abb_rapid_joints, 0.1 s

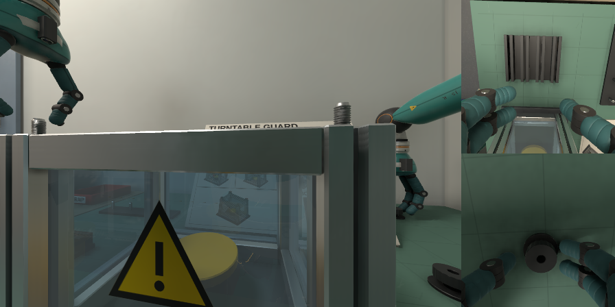R joints 103 101 -100 80 -71 72 -65, 457 -575 28, 0 0 -100, -46 -89 0, 43, tips 0 -31 145, 12 30 147, -12 29 147. L joints 131 69 -84 94 -65 98 26, 497 194 237, -1 0 -100, 88 -48 -1, 43, tips 0 31 145, 12 -30 146, -12 -30 146. Torso joints 418. Base. Head -17 0. Camera 187 -27 173, 96 -30 0, -30 -96 0
T_ROB_R: MoveAbsJ [103.4,100.8,-100.5,80.4,-70.9,72.0,-65.3], vmax, fine, tool0;
T_ROB_R: g_MoveTo 43.4;
T_ROB_R: Set_thumb [0.0,-31.1,145.2];
T_ROB_R: Set_index [11.5,29.6,146.8];
T_ROB_R: Set_middle [-11.5,29.4,146.6];
T_ROB_L: MoveAbsJ [131.3,69.3,-84.0,93.7,-65.0,98.2,25.5], vmax, fine, tool0;
T_ROB_L: g_MoveTo 43.4;
T_ROB_L: Set_thumb [0.0,30.6,145.3];
T_ROB_L: Set_index [11.5,-29.9,146.1];
T_ROB_L: Set_middle [-11.5,-29.8,146.3];
Set_torso [418.4];
Set_base [0.0,0.0,0.0];
Set_head [-17.2,0.0];

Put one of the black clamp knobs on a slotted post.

T_ROB_R: MoveAbsJ [103.0,100.5,-100.5,80.1,-70.7,71.6,-65.4], vmax, fine, tool0;
T_ROB_R: g_MoveTo 43.7;
T_ROB_R: Set_thumb [0.0,-30.7,145.4];
T_ROB_R: Set_index [11.5,30.0,146.9];
T_ROB_R: Set_middle [-11.5,29.8,146.7];
T_ROB_L: g_MoveTo 43.6;
T_ROB_L: Set_thumb [0.0,31.3,145.1];
T_ROB_L: Set_index [11.5,-29.2,146.0];
T_ROB_L: Set_middle [-11.5,-29.1,146.2];
Set_base [0.0,0.2,0.0];
Set_head [-17.0,0.0];
